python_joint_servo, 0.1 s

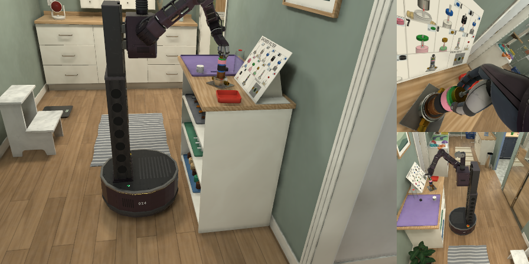R joints 134 8 -140 104 105 -75 139, 488 -103 1032, 0 0 -100, 40 -91 0, 30, tips 12 16 104, 20 59 106, 5 59 105, -8 34 56, -17 33 50. Torso joints 653. Base. Camera -31 -1793 1463, 20 86 -46, 98 -21 5
arm.servo_j([2.337, 0.144, -2.445, 1.818, 1.825, -1.318, 2.425])
arm.gripper.move(0.030)
arm.move_thumb(0.012, 0.016, 0.104)
arm.move_index(0.020, 0.059, 0.106)
arm.move_middle(0.005, 0.059, 0.105)
arm.move_ring(-0.008, 0.034, 0.056)
arm.move_little(-0.017, 0.033, 0.050)
torso.move(0.653)
base.move(0.000, 0.000, 0.000)

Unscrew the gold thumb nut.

arm.servo_j([2.370, 0.244, -2.433, 1.973, 1.599, -1.188, 2.261])
arm.gripper.move(0.000)
arm.move_thumb(0.017, 0.053, 0.089)
arm.move_index(0.018, 0.042, 0.099)
arm.move_middle(0.004, 0.042, 0.098)
arm.move_ring(-0.008, 0.034, 0.054)
arm.move_little(-0.017, 0.033, 0.048)
